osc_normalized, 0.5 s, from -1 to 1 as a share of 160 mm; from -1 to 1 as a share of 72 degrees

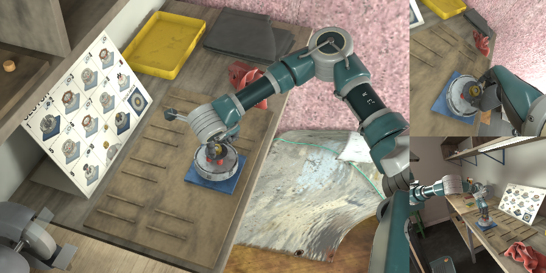R 518 -319 113, -1 0 -100, -5 -100 0, 20, tips 15 23 124, 15 72 126, 6 43 74, -10 40 66, -22 40 59. Base. Camera 246 503 1084, 24 -64 -73, -94 -35 0

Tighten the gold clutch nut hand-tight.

[-0.001, -0.005, 0.006, 0.007, 0.000, 0.816, 0.58, 0.000, 0.000, 0.000, 0.000, 0.000, 0.000, 0.000, 0.000, 0.000, 0.000, 0.000, 0.000, 0.000, 0.000, 0.000, 0.000, 0.000, 0.000]
